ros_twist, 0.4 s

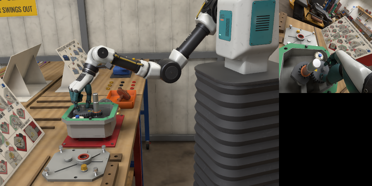R 622 -159 1004, 3 2 -100, 86 51 3, 17, tips 15 23 125, 15 68 125, 7 43 73, -10 40 64, -22 39 58. Base. Camera 680 1000 1442, -24 -91 -32, -96 27 -4

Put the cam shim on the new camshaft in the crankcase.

twist: {linear: {x: -0.015, y: -0.061, z: 0.128}, angular: {x: -0.02, y: 0.02, z: -0.04}}
gripper: {position: 0.015}
thumb: {thumb_x: 0.000, thumb_y: 0.007, thumb_z: -0.001}
index: {index_x: 0.000, index_y: 0.000, index_z: 0.000}
middle: {middle_x: 0.000, middle_y: 0.000, middle_z: 0.000}
ring: {ring_x: 0.000, ring_y: 0.000, ring_z: 0.003}
little: {little_x: 0.002, little_y: 0.000, little_z: 0.003}
cmd_vel: {linear: {x: 0.000, y: 0.000}, angular: {z: 0.000}}
